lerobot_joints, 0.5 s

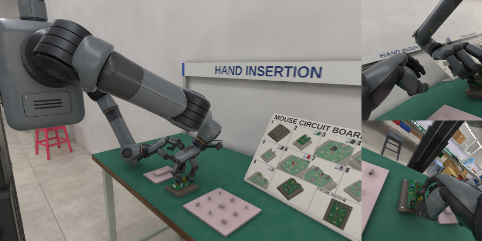R joints 56 30 -70 71 104 -94 -115, 466 -92 30, -9 -1 -100, -95 29 9, 6, tips 17 30 108, 25 62 109, 6 44 73, -13 40 65. L joints 52 42 -112 82 -79 -71 164, 522 15 86, 70 -54 -47, -45 17 -87, 26, tips 17 -26 124, 25 -68 125, 6 -68 124, -13 -41 66. Torso joints 734. Base. Camera -1 -754 460, 55 80 -24, 82 -57 0
{"right_j1.pos": 55.9, "right_j2.pos": 30.3, "right_j3.pos": -70.5, "right_j4.pos": 71.3, "right_j5.pos": 103.7, "right_j6.pos": -94.1, "right_j7.pos": -114.7, "right_grip.pos": 6, "right_thumb_x.pos": 16.6, "right_thumb_y.pos": 30.3, "right_thumb_z.pos": 107.7, "right_index_x.pos": 25.3, "right_index_y.pos": 61.8, "right_index_z.pos": 108.7, "right_middle_x.pos": 5.6, "right_middle_y.pos": 43.8, "right_middle_z.pos": 72.6, "right_ring_x.pos": -13.1, "right_ring_y.pos": 40.2, "right_ring_z.pos": 64.6, "left_j1.pos": 52.3, "left_j2.pos": 42.4, "left_j3.pos": -111.7, "left_j4.pos": 81.7, "left_j5.pos": -78.6, "left_j6.pos": -70.5, "left_j7.pos": 164.2, "left_grip.pos": 27, "left_thumb_x.pos": 16.8, "left_thumb_y.pos": -25.8, "left_thumb_z.pos": 123.6, "left_index_x.pos": 25.4, "left_index_y.pos": -67.7, "left_index_z.pos": 124.9, "left_middle_x.pos": 5.6, "left_middle_y.pos": -68.0, "left_middle_z.pos": 124.4, "left_ring_x.pos": -13.1, "left_ring_y.pos": -40.5, "left_ring_z.pos": 66.3, "t1.pos": 733.7, "forward.pos": 0.0, "left.pos": 0.0, "turn_left.pos": 0.0}

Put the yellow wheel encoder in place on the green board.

{"right_j1.pos": 56.4, "right_j2.pos": 30.9, "right_j3.pos": -70.3, "right_j4.pos": 72.5, "right_j5.pos": 103.7, "right_j6.pos": -95.2, "right_j7.pos": -115.4, "right_grip.pos": 6, "right_thumb_x.pos": 16.7, "right_thumb_y.pos": 30.4, "right_thumb_z.pos": 107.7, "right_index_x.pos": 25.2, "right_index_y.pos": 62.3, "right_index_z.pos": 109.3, "right_middle_x.pos": 5.6, "right_middle_y.pos": 43.8, "right_middle_z.pos": 73.0, "right_ring_x.pos": -13.1, "right_ring_y.pos": 40.2, "right_ring_z.pos": 65.6, "left_j1.pos": 52.3, "left_j2.pos": 42.4, "left_j3.pos": -111.7, "left_j4.pos": 81.7, "left_j5.pos": -78.6, "left_j6.pos": -70.5, "left_j7.pos": 164.2, "left_grip.pos": 27, "left_thumb_x.pos": 16.8, "left_thumb_y.pos": -25.6, "left_thumb_z.pos": 123.6, "left_index_x.pos": 25.5, "left_index_y.pos": -67.7, "left_index_z.pos": 124.9, "left_middle_x.pos": 5.6, "left_middle_y.pos": -68.4, "left_middle_z.pos": 124.6, "left_ring_x.pos": -13.2, "left_ring_y.pos": -40.5, "left_ring_z.pos": 66.3, "t1.pos": 733.7, "forward.pos": 0.1, "left.pos": -0.1, "turn_left.pos": 0.0}
